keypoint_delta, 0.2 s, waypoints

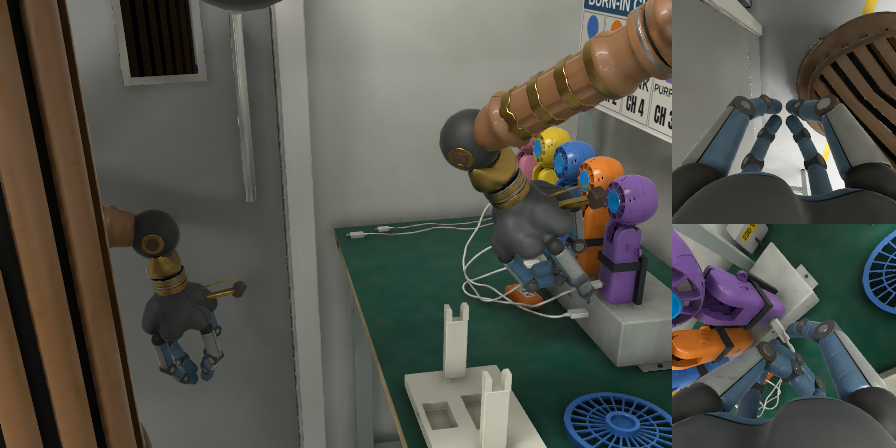R 336 481 917, 59 80 7, -79 60 -10, 0, tips 0 35 115, 19 1 179, 0 -7 139, -20 0 181. L -275 716 1074, 13 99 9, 82 -6 -57, 16, tips 0 18 179, 18 0 178, 0 -18 179, -17 0 178. Base. Camera 1386, -1 38 93, 100 4 0

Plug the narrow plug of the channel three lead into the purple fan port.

R496504500508494499509495500t500500507i500500500m501494491r501500499 L500500500496500503503500498t500500500i500500500m500500500r500500500 B500500500
